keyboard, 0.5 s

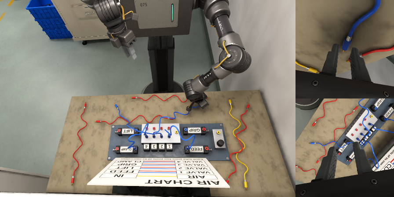R -135 552 534, 20 97 -12, 76 -23 -61, 30. L 242 1011 520, 36 91 20, -48 0 88, 22. Base. Camera 1048, -9 87 49, 99 11 0

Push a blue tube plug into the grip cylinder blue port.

L> d2 f17 w3 e2
